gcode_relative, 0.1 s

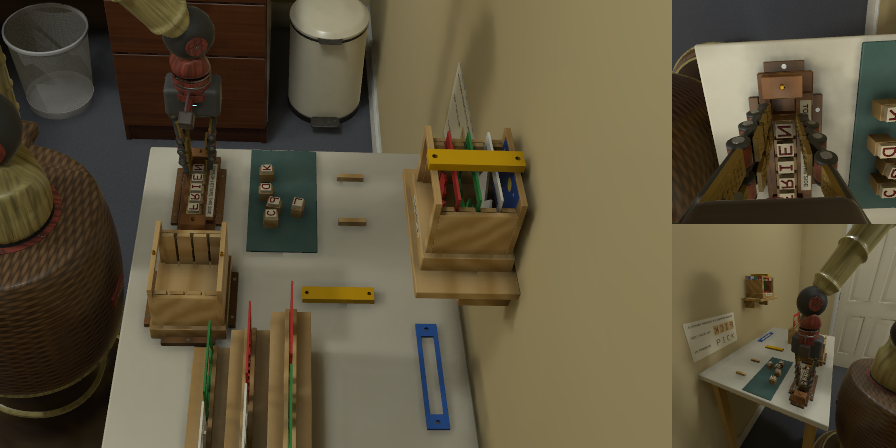R 319 183 855, 0 0 -100, 99 14 0, 26. Camera 628 -911 1979, -3 66 -75, 99 12 6

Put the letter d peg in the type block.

G91 G1 X0.0 Y0.0 Z0.0 A0.0 B0.0 C0.0 S32.5
